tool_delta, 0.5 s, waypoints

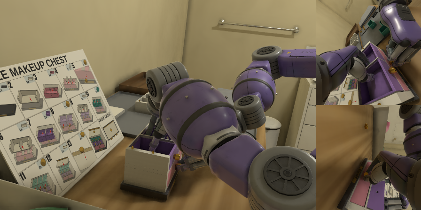R 91 379 686, -80 58 17, -21 0 -98, 2, tips 17 35 124, 16 59 125, 7 45 63, -10 43 56. L 23 340 710, -25 96 8, -25 2 -97, 29, tips 15 -24 125, 21 -68 125, 4 -69 125, -13 -70 122. Base. Camera 426, 3 32 95, 100 -9 0

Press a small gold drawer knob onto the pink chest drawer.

R496499505500500500498t501526490i505476489m500500500r500500500 L503501512498501501504t500499500i502490502m500500500r500500500 B500500500
